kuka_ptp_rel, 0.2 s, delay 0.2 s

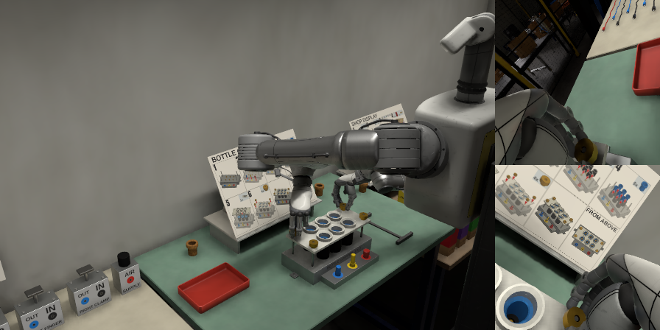R joints 16 32 -55 125 -3 -91 69, 487 -135 145, 0 1 -100, 100 -8 0, 20, tips 16 32 134, 27 68 134, 6 70 134, -11 47 60. L joints 72 31 -92 102 95 -98 -141, 486 118 145, 0 -1 -100, 68 -73 1, 17, tips 16 -33 133, 26 -71 136, 6 -61 133, -11 -46 60. Torso joints 914. Base. Camera -432 1122 1016, 69 -59 -42, -66 -75 -1

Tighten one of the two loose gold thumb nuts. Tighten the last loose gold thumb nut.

R: PTP_REL {A1 0.10, A2 -0.35, A3 -0.14, A4 -0.13, A5 -0.52, A6 -0.81, A7 0.23}
R: GRIP(22.4)
R: SET_thumb({thumb_x 0.0, thumb_y -3.1, thumb_z 0.5})
R: SET_index({index_x 0.0, index_y 1.0, index_z 0.1})
R: SET_middle({middle_x 0.0, middle_y 2.0, middle_z 0.5})
L: PTP_REL {A1 0.05, A2 -0.15, A3 -0.03, A4 0.25, A5 -0.10, A6 -0.11, A7 -0.41}
L: GRIP(19.0)
L: SET_thumb({thumb_x 0.0, thumb_y 2.6, thumb_z 0.5})
L: SET_index({index_x 0.5, index_y -2.0, index_z 0.5})
